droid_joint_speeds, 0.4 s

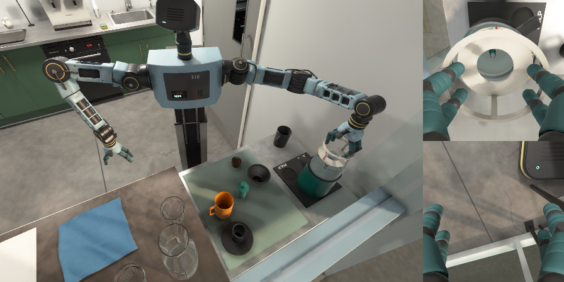R joints 2 108 -72 129 -134 27 143, 169 -418 28, 0 0 -100, 0 100 0, 112, tips 19 -66 131, 19 66 131, -19 66 131, -19 -66 131. L joints 68 75 -49 62 76 -105 3, 436 610 301, 0 0 -100, -94 -34 0, 72, tips 17 47 132, 19 -41 132, -19 -42 132, -19 46 131. Torso joints 833. Base. Camera 916 -1 965, -66 9 -75, 13 99 1

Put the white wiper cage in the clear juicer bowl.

[0.00, 0.00, 0.00, 0.00, 0.00, 0.00, 0.00, 0.00, 0.000, 0.000, 0.000, 0.000, 0.000, 0.000, 0.000, 0.000, 0.000, 0.000, 0.000, 0.000, 0.01, -0.05, 0.04, -0.18, 0.07, 0.03, -0.06, 0.00, 0.000, 0.000, 0.000, 0.000, 0.000, 0.000, 0.000, 0.000, 0.000, 0.000, 0.000, 0.000, 0.000, 0.000, 0.000, 0.000]
